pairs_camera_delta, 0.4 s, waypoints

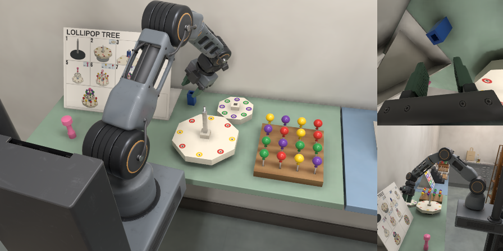R 11 -134 1331, -42 54 73, 64 75 -19, 46. Base. Camera 894, -6 -74 -67

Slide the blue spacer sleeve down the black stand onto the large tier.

position x=-2 y=-9 z=+6 rotation rx=-12.8 ry=+10.7 rz=+30.4 | base forward=+0 left=+0 turn_left=+0.0
